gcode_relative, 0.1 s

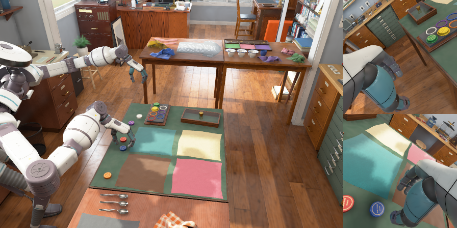R 683 -218 879, 1 0 -100, 94 -33 1, 56, tips 21 20 153, 30 96 154, 5 96 154. L 820 470 924, 0 1 -100, -94 33 0, 54, tips 22 -21 154, 30 -95 155, 6 -96 154. Base. Camera 741 -1430 1849, 15 82 -55, 98 -18 0

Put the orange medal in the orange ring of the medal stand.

T1 G91 G1 X-10.3 Y-18.9 Z-1.0 A0.0 B0.0 C0.0 S55.8
T2 G91 G1 X0.0 Y0.0 Z0.0 A0.0 B0.0 C0.0 S54.5
